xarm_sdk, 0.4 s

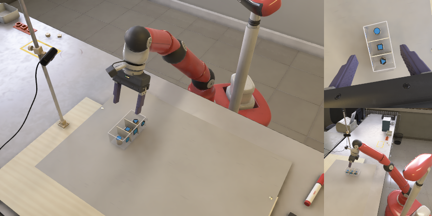R 469 413 157, 25 25 -94, 71 -71 0, 80. Camera 499 1145 897, -14 -68 -72, -98 20 0
arm.set_servo_cartesian([469.3, 412.6, 156.8, 180.0, -20.7, 45.0])
arm.set_gripper_position(616)

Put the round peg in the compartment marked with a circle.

arm.set_servo_cartesian([463.3, 405.3, 158.2, 180.0, -19.4, 45.0])
